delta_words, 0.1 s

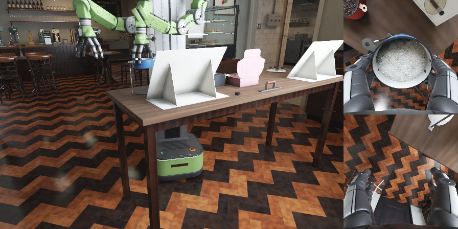R -448 108 1246, 0 100 0, 85 0 -52, 126, tips 18 -74 147, 18 74 147, -18 74 147, -18 -74 147. L -173 152 1339, 0 100 0, -39 0 -92, 112, tips 19 67 147, 18 -61 148, -18 -61 148, -18 66 146. Base. Camera 1160, -1 34 94, 100 2 0

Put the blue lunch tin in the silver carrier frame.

R right 0 tipaway 0i500500500m500500500r500500500 L left 1 down 13 tipaway 0 close 15t498477504i503549497m503548497r503446498 B500500500
